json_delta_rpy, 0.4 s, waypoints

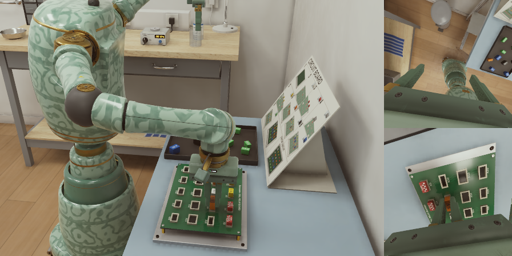R 484 -547 60, 0 0 -100, -100 9 0, 12. L 427 211 317, 0 0 -100, 0 -100 0, 110. Base. Camera 461 -1264 654, -3 88 -48, 100 4 0

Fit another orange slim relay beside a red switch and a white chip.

{"right": {"position": {"x": 0.3, "y": 0.1, "z": -12.4}, "rotation": {"roll": -0.1, "pitch": -0.1, "yaw": 0.0}, "grip": 0.00}, "left": {"position": {"x": 0.1, "y": -0.1, "z": 0.0}}, "base": {"forward": 0.0, "left": 0.2, "turn_left": 0.0}}
